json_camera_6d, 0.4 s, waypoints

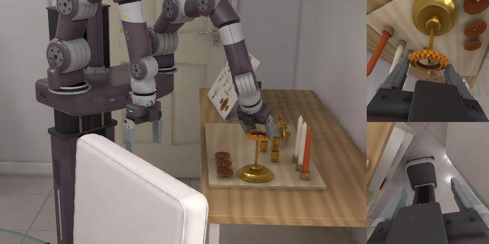R -114 61 1559, -2 95 32, -70 22 -68, 94. L 248 32 1758, 28 65 70, -84 -19 51, 76. Base. Camera 751, 2 -95 -32
{"right": {"position": [-0.114, 0.061, 1.559], "rotation": [0.715, 0.235, -0.659, -0.699, 0.215, -0.682], "gripper": 0.094}, "left": {"position": [0.248, 0.032, 1.758], "rotation": [-0.467, 0.732, -0.496, -0.839, -0.189, 0.510], "gripper": 0.076}, "base": [0.000, 0.000, 0.000]}

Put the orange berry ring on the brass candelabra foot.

{"right": {"position": [-0.114, 0.062, 1.559], "rotation": [0.714, 0.234, -0.659, -0.699, 0.215, -0.681], "gripper": 0.094}, "left": {"position": [0.246, 0.102, 1.781], "rotation": [-0.468, 0.731, -0.497, -0.837, -0.188, 0.513], "gripper": 0.066}, "base": [0.000, 0.000, 0.000]}
